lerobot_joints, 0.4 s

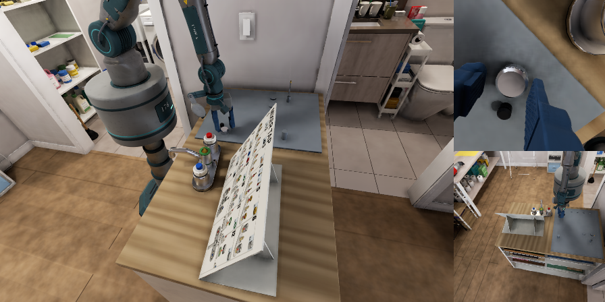R joints 10 43 127 1 10 -128, 438 -72 39, 0 0 -100, -89 -47 0, 47. Torso joints 305. Base. Camera 694 -761 615, -23 68 -70, 97 24 -8
{"j1.pos": 10.1, "j2.pos": 43.2, "j3.pos": 126.6, "j4.pos": 0.7, "j5.pos": 10.1, "j6.pos": -128.4, "grip.pos": 52, "t1.pos": 305.0, "forward.pos": 0.0, "left.pos": 0.0, "turn_left.pos": 0.0}

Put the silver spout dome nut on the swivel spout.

{"j1.pos": 10.1, "j2.pos": 44.8, "j3.pos": 126.3, "j4.pos": 0.7, "j5.pos": 8.7, "j6.pos": -128.5, "grip.pos": 52, "t1.pos": 305.0, "forward.pos": 0.0, "left.pos": 0.0, "turn_left.pos": 0.0}
